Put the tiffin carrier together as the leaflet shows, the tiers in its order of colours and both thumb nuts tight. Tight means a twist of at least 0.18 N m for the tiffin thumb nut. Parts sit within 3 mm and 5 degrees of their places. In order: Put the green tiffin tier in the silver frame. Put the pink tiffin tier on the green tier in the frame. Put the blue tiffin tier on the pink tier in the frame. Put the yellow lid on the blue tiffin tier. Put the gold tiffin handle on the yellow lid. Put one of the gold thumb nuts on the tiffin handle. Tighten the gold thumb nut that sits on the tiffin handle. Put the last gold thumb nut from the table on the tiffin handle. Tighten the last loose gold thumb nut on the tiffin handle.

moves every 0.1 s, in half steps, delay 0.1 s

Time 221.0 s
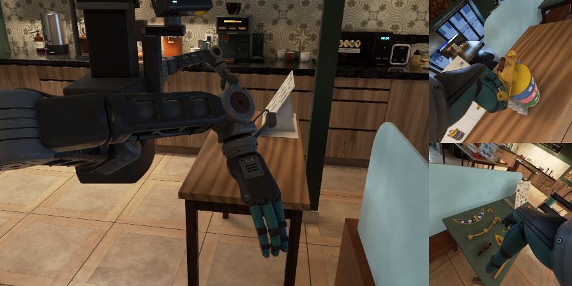C522 R524594388514599505527501404096t515488623i521606624m504606625r487607622e431540364 L519612687501600500414501551024t514475624i523435625m506436625r489457556e436572642

L498498502500402500500m500495500
L498500500500398500500e414472479
L500500498500402500500i500498500m500497500r500501502
L500500498500408498500t501501500r500501505
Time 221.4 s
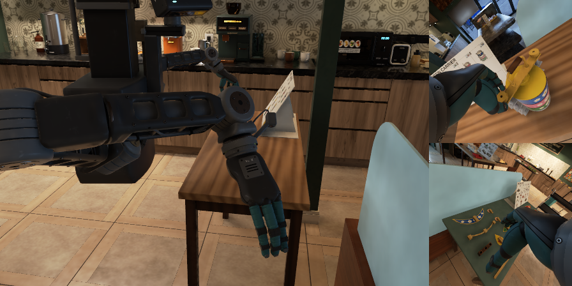C522 R524594388514599505527501404096t515488623i521606624m504606625r487607622e431540364 L519612687499600500401499486030t514476624i524431625m506431625r489458557e420566639

L500500498502414498500r500501505
L500500498500416500500i500499500r501501506
L502498498500416500500r501501505e509468496
L502498498500414500500e518490504
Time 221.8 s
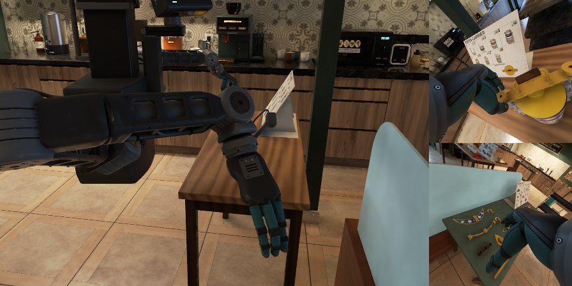C522 R524594388514599505527501404096t515488623i521606624m504606625r487607622e431540364 L519612686499600500426499433032t515477624i524430625m506429625r490460564e417557636

L502500498500408498500r500500502
L504500501500398500500
L502500502500408500500
L502500502500446500500
